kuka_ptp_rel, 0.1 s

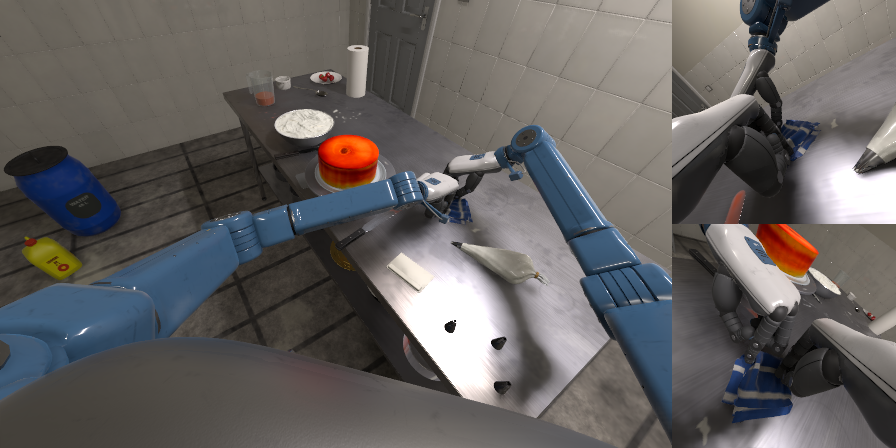R joints 57 25 -39 57 80 -79 -55, 885 -209 24, -6 7 -100, 35 94 4, 0, tips 13 70 171, 26 70 178, 4 76 179, -18 70 173, -39 72 155. L joints 53 15 -68 87 24 -44 42, 820 -181 22, 24 -29 -93, -78 51 -36, 0, tips 30 -62 114, 25 -65 176, 8 -62 105, -14 -57 94, -31 -55 84. Torso joints 382. Camera 135 17 654, 65 16 -75, 23 -97 0

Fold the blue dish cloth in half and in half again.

L: PTP_REL {A1 -0.11, A2 -0.02, A3 -0.01, A4 -0.07, A5 -0.10, A6 0.10, A7 0.00}
